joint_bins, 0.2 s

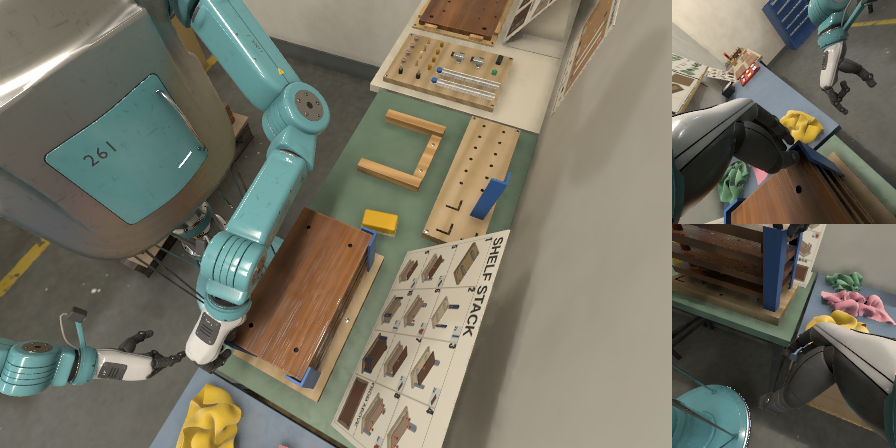R joints -37 48 -8 116 55 -31 15, 217 -251 54, -20 46 -87, 98 13 -15, 49, tips 15 4 124, 15 92 126, 6 43 72. L joints 55 -1 -72 80 60 -63 -15, 378 -153 192, -2 -1 -100, -8 100 0, 10, tips 16 -33 124, 21 -58 125, 4 -57 126. Torso joints 441. Base. Camera 615 -79 808, -31 33 -89, 80 59 -6

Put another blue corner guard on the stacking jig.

128 128 128 128 128 128 128 129 128 128 128 128 128 128 128 128 128 130 129 129 132 128 125 130 36 127 128 127 128 128 128 128 128 128 128 128 128 128
